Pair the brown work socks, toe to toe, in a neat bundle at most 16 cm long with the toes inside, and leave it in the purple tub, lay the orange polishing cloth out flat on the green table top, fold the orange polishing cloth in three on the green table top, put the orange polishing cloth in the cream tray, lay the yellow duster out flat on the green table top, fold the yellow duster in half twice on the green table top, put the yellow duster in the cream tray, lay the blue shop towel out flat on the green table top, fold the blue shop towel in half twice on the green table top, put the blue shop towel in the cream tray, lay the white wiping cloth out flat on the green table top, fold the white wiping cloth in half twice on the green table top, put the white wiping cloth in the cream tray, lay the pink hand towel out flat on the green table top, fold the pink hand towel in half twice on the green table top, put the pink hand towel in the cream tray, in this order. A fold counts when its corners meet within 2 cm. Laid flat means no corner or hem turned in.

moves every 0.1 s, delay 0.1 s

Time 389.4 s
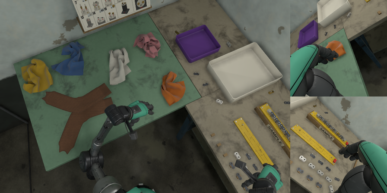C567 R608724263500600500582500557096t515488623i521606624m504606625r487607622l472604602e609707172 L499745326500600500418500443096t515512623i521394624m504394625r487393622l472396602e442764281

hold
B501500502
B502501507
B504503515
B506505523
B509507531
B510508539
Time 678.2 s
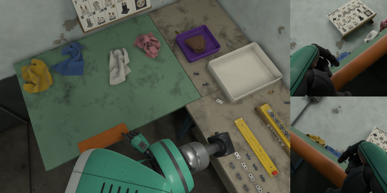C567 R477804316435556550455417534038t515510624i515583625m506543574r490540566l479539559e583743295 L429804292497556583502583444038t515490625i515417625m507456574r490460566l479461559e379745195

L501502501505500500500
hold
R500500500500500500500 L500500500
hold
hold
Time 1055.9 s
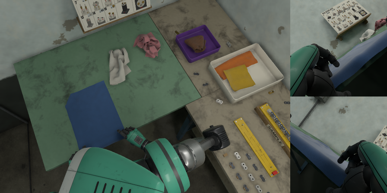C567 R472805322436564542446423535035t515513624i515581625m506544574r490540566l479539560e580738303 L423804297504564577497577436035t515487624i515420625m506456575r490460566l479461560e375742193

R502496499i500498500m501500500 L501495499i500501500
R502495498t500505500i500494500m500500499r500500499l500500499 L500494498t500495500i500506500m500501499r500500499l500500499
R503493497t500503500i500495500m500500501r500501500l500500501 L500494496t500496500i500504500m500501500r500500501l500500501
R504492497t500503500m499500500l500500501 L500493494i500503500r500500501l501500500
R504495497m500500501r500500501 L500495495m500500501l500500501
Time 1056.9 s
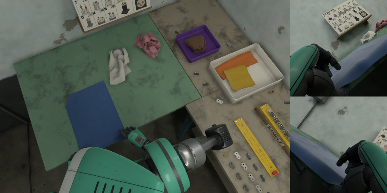C567 R473801321436564542446423535024t515520624i515574625m506543574r490540567l478539560e581735303 L423801295504564577497577436025t515481624i515426625m506457574r490460566l478461560e373740192

R502500497i500499500 L500500497t500498500i500501500
R505501492t500505499i500495499m500500499r500500499l500500499 L501501491t500494499i500506499m500500499r500500499l501500499
R506501491t500502500i500498500m499500500 L502501488t500498500i500502500m500499500r499500500l501500500
R504501494t500504500i500496500m500500501 Lt500496500i500504500r499500500
Ri500497500m500500501l501500500 Lt500497500i500504500m500500501r500500501
Rt500504500i500496500 Lt500496500
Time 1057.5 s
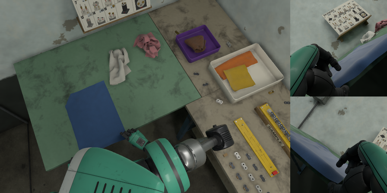C567 R475801318436564542446423535019t515523624i515571625m506543574r490540566l478539559e582734302 L423801292504564577497577436018t515476624i515430625m506456574r489460566l479461560e373738191

Rt500504500i500496500 Lt500496500i500504500
Ri500496500 Lt500496500i500504500
Rt500503500i500496500 Lt500496500i500504500
Rt500504500i500496500 Lt500496500i500504500
Ri500496500 Lt500496500i500504500
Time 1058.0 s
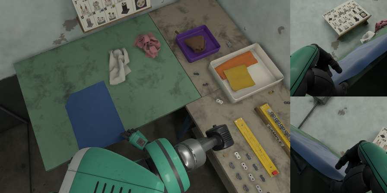C567 R475802318436564542446423535011t515528624i515565625m506543575r490540566l479539559e582734302 L423801292504564577497577436009t515470624i516436625m506457575r490460567l479461560e373738191

Rt499504500i500496500 Lt500496500i500504500
Rt499504500i500495500 Lt499496500i500504500
Rt500504500i501495500 Lt499496500i500504500
Rt500504500i500495500 Lt500496500i501505500
Rt500504500i500495500 Lt500496500i500505500
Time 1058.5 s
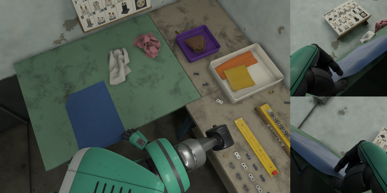C567 R475802318436564542446423535001t515534624i516558625m506543575r490540566l479539559e582734302 L423801292504564577497577436000t515464624i516442625m506457575r490460567l479461560e373738191

Rt500504500i500495500 Lt500496500i500505500
Rt500504500i501495500 Lt500496500i501505500
Rt500504500i501495499 Lt500495500i501506499
Rt500505500i501494498 Lt500494499i501507498
Rt500507500i501494498 Lt500493499
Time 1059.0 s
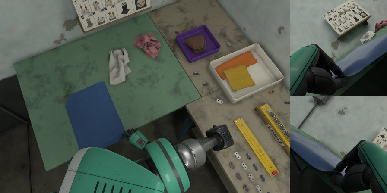C567 R475802318436564542446423535000t515538625i517553626m506543575r490540566l479539559e582734302 L423801292504564577497577436000t515461625i516447626m506457575r490460567l479461560e373738191

Rt500506499i500497499 Lt501495499i501505499r500500499
Rt501509497i501492498m500500499 Lt501491497i502509497m500500498r500500498l500500499
Rt501513495i502487496m500500497r500500497l500500498 Lt501487495i502514495m500500497r500500497l500500497
Rt502515495i503485495 Lt501485495i502514495m500500497r500500497l501500497
Rt502514495m500500497r500500497l501500497 Lt501483495i502514495m500500497r500500497
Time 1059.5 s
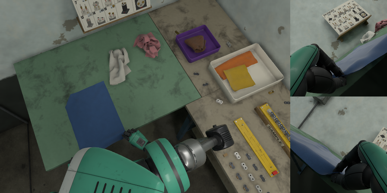C567 R475802318436564542446423535000t514540625i517552626m506543573r490540564l479539558e582734302 L423801292504564577497577436000t515461625i517449625m506457572r490460564l479461558e373738191

Rm500500497r500500497 Lm500500497r500500497l501499497
Rt501514495m500500497l501501498 Lm500500497r500500497
Rm500500497r500500497l500500498 Lm500500497r500500497l500500498
Rm500500497l500500498 Lm500500497r500499497l500500498
Rt501514495i500487495m500500497r500501497l500500498 Lm500500497l500500498
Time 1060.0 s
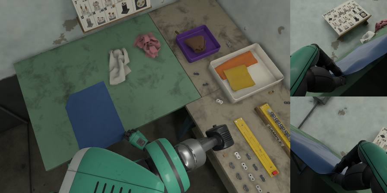C567 R475802318436564542446423535000t515540625i519551626m506544568r490540560l479539554e582734302 L423801292504564577497577436000t515459625i516448626m506456567r490460560l479460554e373738191

Rm500500497l500501498 Lm500500497r500499498l500499498
Rt502514495m500500497r500501498 Lr500499498
Rm500501498l500501499 Lm500499498l500499499
Rm500501498r499501499l500501499 Lr499499499l500499499
Rm500501499 Lm500499499r499499499
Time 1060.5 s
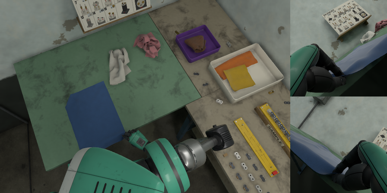C567 R475802318436564542446423535000t513540625i517551625m506545563r490542557l478541552e582734302 L423801292504564577497577436000t515459625i517448626m506455563r490458556l478459551e373738191

Rr500501499l500501499 Lr500499499
Rr500501499
Lr500499500
hold
Rr500501500
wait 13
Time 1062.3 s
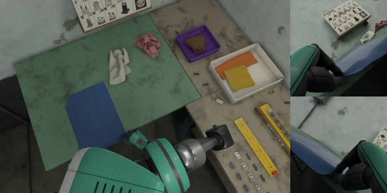C567 R475802318436564542446423535000t513540625i517551625m506545563r490543556l478542551e582734302 L423801292504564577497577436000t515459625i517449626m506455563r490457556l478459551e373738191

hold
hold
hold
hold
hold
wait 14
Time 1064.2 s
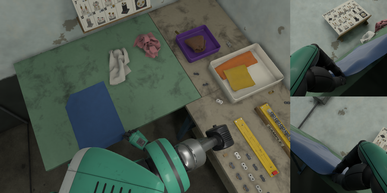C567 R475802318436564542446423535000t513540625i517551625m506545563r490543556l478542551e582734302 L423801292504564577497577436000t515459625i517449626m506455563r490457556l478459551e373738191

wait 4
R499495501 L500495501499499500500
R499490502499501499500 L500491502498499500500
R498486503499502498500 L500487503497499500500
R497485504498502498500 L499485505497499500500
R496483505498502498500 L497483506498498500500
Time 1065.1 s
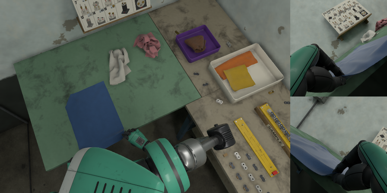C567 R474797319438566542445425537000t513540625i517551625m506545563r490543556l478542551e583732303 L423797293503567574498574433000t515459625i517449625m506455563r490457556l478459551e372736190

R496483506498502498500 L496483507498498500500
R494481510498502497500 L495481510496498501500
R492479514497502496500 L493479515495498501500
R489477520497502495500 L490476521494497500500
R486475526496502495500 L487475526494497499500
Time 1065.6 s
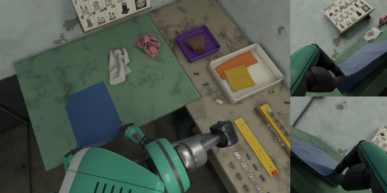C567 R471787325444572541442430543000t513540625i517551625m506545563r490543556l478542551e585726305 L420787299500572569500569428000t515459625i517449626m506455563r490457556l478459551e369732191

R483473531496503495500 L485473532494497500500
R482472534496503495500 L483472536494498500500
R481471537496503495500 L482470539494498500500
R480470540496503495500 L481469540494497500500
R479469539496502496500e486498521 L481469540494497500500
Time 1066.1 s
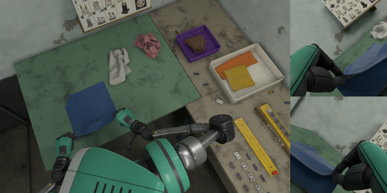C567 R462774342452579539439439550000t513540625i517551625m506545563r490543556l478542551e581725311 L411773317497579562504562421000t515459625i517449626m506455563r490457556l478459551e365732200

R479468539496502495500 L480469540493497499500e490497533
R480468537496503495500 L482469537493498499500
R481467535496503495500 L483467534494498500500
R484468531497503497500 L486468531495497500500
R485467529498502498500 L486466530
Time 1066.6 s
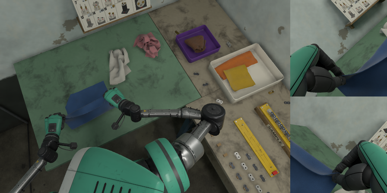C567 R452758360460585535436447556000t513540625i517551625m506545563r490543556l478542551e572723322 L402758335495585553507553415000t515459625i517449626m506455563r490457556l478459551e361730216

R485466529499502499500 L486465529498497499500
R485464529499503499500 L485464528
R485463528499503499500 L485463528499497500500
R485462527499503499500 L485463528499497500500
R485462527499503499500 L486462528498497500500e500487531
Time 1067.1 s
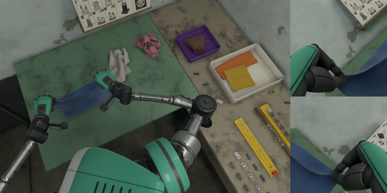C567 R445740375464586535438450560000t513540625i517551625m506545563r490543556l478542551e562720331 L394740349494586550511550414000t515459625i517449626m506455563r490457556l478459551e360727230

R486462527499503499500 L486462527498497500500
R487464526499502499500 L487463526
R488466525499502499500e477486514 L488466524499498500500
R488468524499503499500 L488468523499497500500
R489470522 L489470522499497500500
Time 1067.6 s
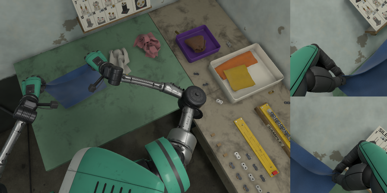C567 R438723388467588534439452564000t513540625i517551625m506545563r490543556l478542551e549714338 L388722362492588547515548413000t515459625i517449626m506455563r490457556l478459551e361721245

R489472520500502499500 L490472521
R490473519500501500500 L491474519
R491475517 L491475518
R491476517 L491476518
R491477517 L491476517
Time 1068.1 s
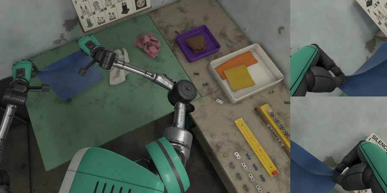C567 R433710397468588534440453565000t513540625i517551625m506545563r490543556l478542551e539709342 L383709372491588546516547413000t515459625i517449626m506455563r490457556l478459551e365715256

R492478517 L492477516
R493479516 L492479515
R493479514 L492480514
R493481513 L493481513e506485512
R494483511 L494483511
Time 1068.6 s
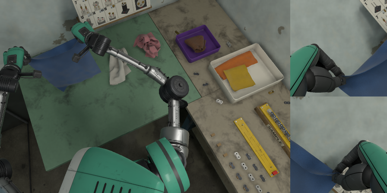C567 R429700405468588534440453565000t513540625i517551625m506545563r490543556l478542551e531703344 L378699380491588546516547413000t515459625i517449626m506455563r490457556l478459551e368708264

R496489507 L497489507
hold
R500499500
hold
hold
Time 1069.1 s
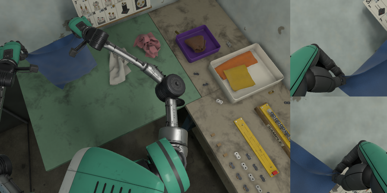C567 R428697407468588534440453565000t513540625i517551625m506545563r490543556l478542551e528702344 L378696382491588546516547413000t515459625i517449626m506455563r490457556l478459551e369706265

hold
hold
hold
hold
hold
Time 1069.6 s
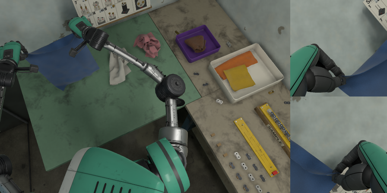C567 R428697407468588535440453565000t513540625i517551625m506545563r490543556l478542551e528702344 L378696382491588547516547413000t515459625i517449626m506455563r490457556l478459551e369706265

hold
hold
hold
hold
hold
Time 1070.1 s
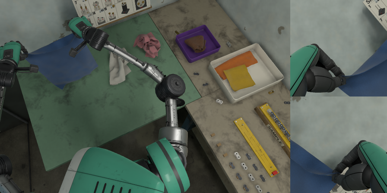C567 R428697407468588535440453565000t513540625i517551625m506545563r490543556l478542551e528702344 L378696382491588547516547413000t515459625i517449626m506455563r490457556l478459551e369706265

hold
hold
hold
hold
hold
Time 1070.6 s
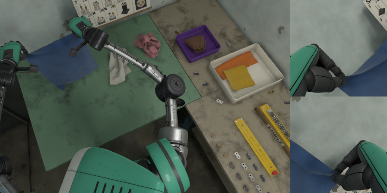C567 R428697407468588535440453565000t513540625i517551625m506545563r490543556l478542551e528702344 L378696382491588547516547413000t515459625i517449626m506455563r490457556l478459551e369706265

hold
hold
hold
hold
R500511502501497501500e506504500 L498511501501502500500
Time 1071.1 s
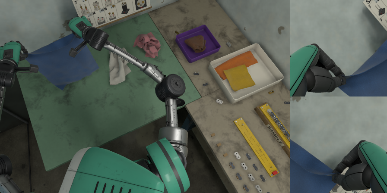C567 R428697407468588535440453565000t513540625i517551625m506545563r490543556l478542551e528702344 L378696382491588547516547413000t515459625i517449626m506455563r490457556l478459551e369706265

R500522504502495502500 L497522502502505500500
R502530505502494502500 L496530502503506500500
R501528503502493502500 L497527502504507500500
R502528501502493502500 L498528500503507500500
R501528499502493503500 L499527498503506500500
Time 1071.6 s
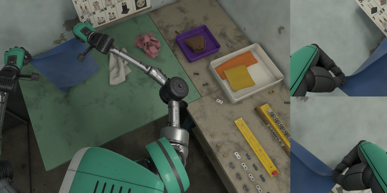C567 R428710409461586534435449557000t513540625i517551625m506545563r490543556l478542551e533709343 L376709383496586551507551415000t515459625i517449626m506455563r490457556l478459551e367714261

R503527497502495502500 L501527495502505500500
R504527493501497501500 L503528493502504500500
R507527487501497501500 L505528487501503500500e493512481
R509527481500497501500 L509527481501503500500
R513526476500497501500 L512526475
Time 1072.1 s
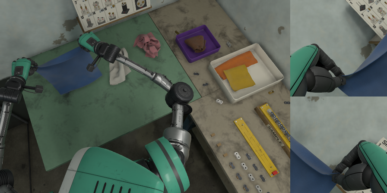C567 R430724404457584533433446551000t513540625i517550625m506545563r490543556l478542551e541716340 L378723378499584554502554416000t514459625i517449626m506455563r490457556l478459551e364721252

R515526472e528510489 L514527471501502500500
R516526469500498501500 L515527469501503500500
R516526467500497500500 L516526467
R516526466500497500500 L517526467500503500500
R516526467500497500500 L516526468500503500500
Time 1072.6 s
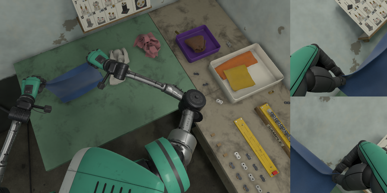C567 R438737389455583532432445548000t513540625i517550625m506545563r490543556l478542551e555722334 L386736363501583555498555417000t514459625i517449626m506455563r490457556l478459551e361728236

R515525469500497501500 L514525470500503499500
R514525472500497501500 L513524472501503499500
R512524475501498501500 L512524475
R512524477501498501500 L511524477501502500500
R511524478501498501500t503515495i502487495 L511524478501502500500
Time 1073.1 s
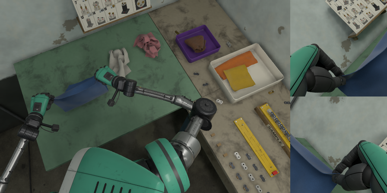C567 R445749375452582531431443544000t513540625i517550625m506545563r490543556l478542551e566726326 L393749349504582557495557418000t514459625i517449625m506455563r490457556l478459551e361732222

R511523479501498502500 L510523479502502500500
R510523479 L510522479
R511522479501499502500 L510522479502501500500
R511521479501499502500 L510522479502502500500
R511521479501498502500 L510521479502502500500
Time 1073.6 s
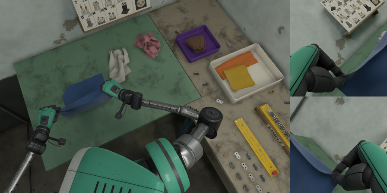C567 R450760364449580531432440542000t513540625i517550625m506545563r490543556l478542551e573731317 L398760339505580560493560420000t514459625i517449625m506455563r490457556l478459551e364736211

R510521480 L510520480502501500500
R510521480501498501500e510507483 L510520480502501500500
R510521480501499502500 L510520480502501499500
R510520480501499503500 L510520480503501499500
R510520480501500503500 L511520479503501499500
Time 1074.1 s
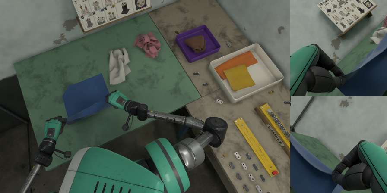C567 R455771354445578531433437539000t513540625i517550625m506545563r490543556l478542551e579736306 L403770329507578563492563423000t514459625i517449625m506455563r490457556l478459551e371741200

R510519480502500502500 L510520479503501500500
R510519479502499502500 L510519479503500500500
R510519479502499503500 L510519479503500500500
R510519480 L510518479503500500500
R510518481501500502500 L510517480503501500500
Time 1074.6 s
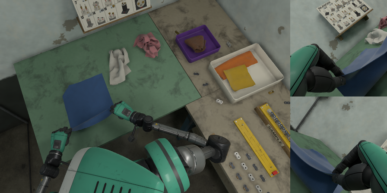C567 R461780344442574533435433537000t513540625i517550625m506545563r490543556l478542551e581745288 L409779318508574567491567426000t514459625i517449625m506455563r490457556l478459551e384748187

R509515482502500503500 L509517481503501499500
R509515482502500503500 L508516482
R509514483501500503500 L507514483503500500500
R508513484501500503500 L508512484503500500500
R508512485502500503500 L508512485503500499500
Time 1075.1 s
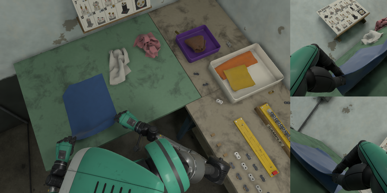C567 R465787335438570535439429535000t513540625i517550625m506545563r490543556l478542551e578751267 L413787309509571570491571430000t514459626i517449625m506455563r490457556l478459551e398751177

R508511485502500502500 L507511485503500499500
R507510486501500502500 L507510485503500500500
R506507487501500503500e488502471 L506508487503500500500
R504505492 L504505492
R502502497 Le511502498
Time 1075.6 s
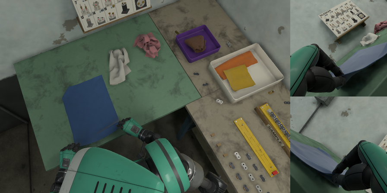C567 R469792329435567536442426533000t513540625i517550625m506545563r490543556l478542551e573752252 L416791303509567574491574434000t514459626i517449625m506455563r490457556l478459551e409751172

hold
hold
hold
hold
hold
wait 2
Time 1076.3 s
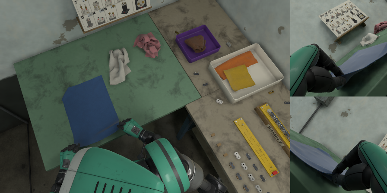C567 R469792329435567536442426533000t513540625i517550625m506545563r490543556l478542551e574752252 L416791303509567573491574433000t514459626i517449625m506455563r490457556l478459551e410751172

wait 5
R494490509499500498500 L496490510498499500500
R489480519498501496500 L490480520496498500500
R486474527497501495500 L487473528495498501500
R486474528497502495500 L486474529494499501500
R485472528497502495500 L487472529494499500500
